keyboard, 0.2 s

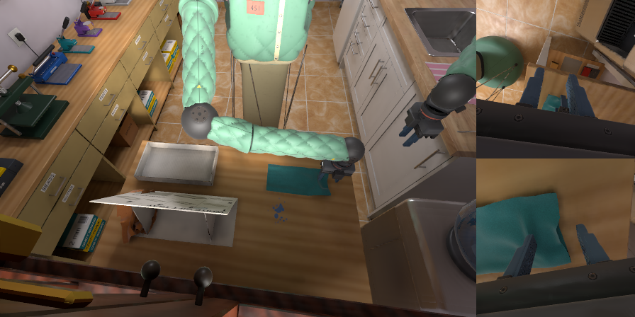R 331 832 408, -4 100 0, 99 4 -15, 58. L 550 640 460, 0 100 0, -8 0 -100, 33. Base. Camera 868, -4 85 53, 100 5 0

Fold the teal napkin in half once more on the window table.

R> a2 w1
